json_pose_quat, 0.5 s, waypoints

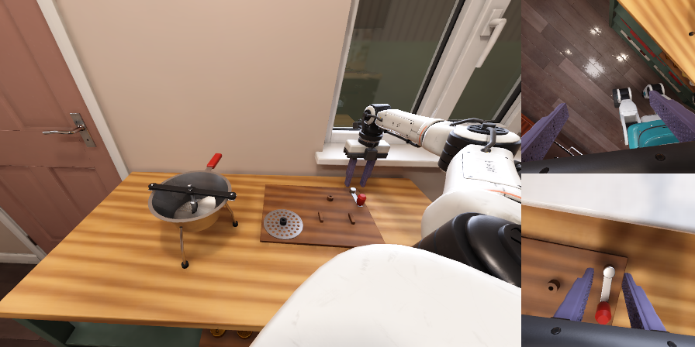R 256 -765 58, 0 0 -100, -78 -63 0, 46. L 378 227 468, 0 0 -100, 0 -100 0, 128. Base. Head -50 34. Camera 127 -67 517, 54 -63 -56, -76 -65 0
{"right": {"position": [0.256, -0.765, 0.058], "rotation": [0.001, 0.902, -0.432, 0.000], "gripper": 0.046}, "left": {"position": [0.378, 0.227, 0.468], "rotation": [0.001, 1.000, 0.001, 0.001], "gripper": 0.128}, "base": [0.000, 0.000, 0.000], "head": [-0.864, 0.597]}

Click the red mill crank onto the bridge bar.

{"right": {"position": [0.255, -0.768, 0.030], "gripper": 0.037}}
